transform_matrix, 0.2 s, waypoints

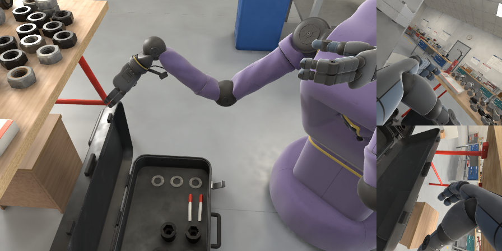R 684 -625 669, 18 -61 -78, 94 33 -5, 83, tips 17 -11 104, 26 92 107, 7 92 107. L 550 -97 1021, 36 -92 -15, -93 -35 -10, 83, tips 17 11 104, 26 -92 107, 7 -92 107. Camera 982 74 1296, -44 -51 -74, -75 66 0
right matrix: -0.285 0.942 0.175 0.684 0.723 0.332 -0.605 -0.625 -0.629 -0.046 -0.776 0.669; gripper: 0.083; thumb: 0.017 -0.011 0.104; index: 0.026 0.092 0.107; middle: 0.007 0.092 0.107
left matrix: -0.039 -0.931 0.364 0.550 -0.181 -0.352 -0.918 -0.097 0.983 -0.102 -0.155 1.021; gripper: 0.083; thumb: 0.017 0.011 0.104; index: 0.026 -0.092 0.107; middle: 0.007 -0.092 0.107

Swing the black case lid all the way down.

right matrix: -0.446 0.852 0.276 0.686 0.619 0.516 -0.592 -0.629 -0.646 -0.093 -0.757 0.644
left matrix: -0.040 -0.930 0.364 0.550 -0.180 -0.352 -0.918 -0.097 0.983 -0.102 -0.153 1.021
